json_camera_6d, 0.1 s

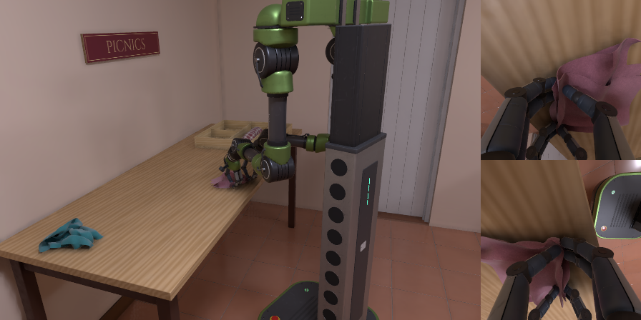R 46 87 1833, -10 94 32, 78 28 -56, 0, tips 0 -8 143, 12 8 145, -12 10 145. L -32 116 1760, 5 89 46, -69 -30 66, 5, tips 0 11 144, 12 -12 146, -12 -11 146. Base. Camera 726, -3 -94 -34
{"right": {"position": [0.046, 0.087, 1.833], "rotation": [0.622, -0.193, 0.759, 0.776, 0.281, -0.565], "gripper": 0.000, "thumb": [0.000, -0.008, 0.143], "index": [0.012, 0.008, 0.145], "middle": [-0.012, 0.010, 0.145]}, "left": {"position": [-0.032, 0.116, 1.760], "rotation": [-0.724, 0.351, -0.594, -0.688, -0.303, 0.659], "gripper": 0.005, "thumb": [0.000, 0.011, 0.144], "index": [0.012, -0.012, 0.146], "middle": [-0.012, -0.011, 0.146]}, "base": [0.000, 0.000, 0.000]}

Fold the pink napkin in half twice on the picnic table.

{"right": {"position": [0.045, 0.083, 1.834], "rotation": [0.626, -0.189, 0.757, 0.773, 0.279, -0.570], "gripper": 0.000, "thumb": [0.000, 0.002, 0.139], "index": [0.012, -0.001, 0.142], "middle": [-0.012, 0.002, 0.142]}, "left": {"position": [-0.034, 0.112, 1.759], "rotation": [-0.724, 0.348, -0.596, -0.688, -0.300, 0.661], "gripper": 0.000, "thumb": [0.000, 0.007, 0.142], "index": [0.012, -0.009, 0.144], "middle": [-0.012, -0.007, 0.145]}, "base": [0.000, 0.000, 0.000]}
